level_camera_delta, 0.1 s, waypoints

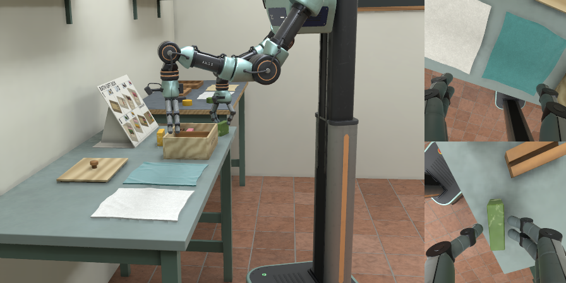R 38 499 2397, 0 100 0, -89 1 46, 39, tips 0 -28 146, 12 27 147, -12 28 147. L -141 359 1697, 0 100 0, -16 0 99, 126, tips 0 75 145, 12 -74 147, -12 -74 147. Base. Camera 563, -1 24 97, 100 2 0

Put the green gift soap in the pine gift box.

R500506498500499500499t500499500i500500500m500500500 L500500500500500500500 B499500500
